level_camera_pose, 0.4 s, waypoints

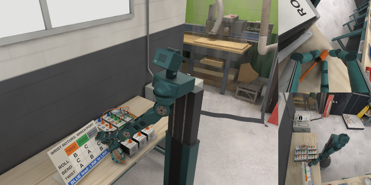R -159 1227 1176, 53 67 -52, -41 -33 -85, 29, tips 0 -23 152, 20 11 152, -20 11 152. Base. Camera 1252, -1 48 88, 100 2 0
R460807544553567448459467415029t500500500i500500500m500500500 B500500500

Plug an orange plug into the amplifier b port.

R460807543553567447458466416030
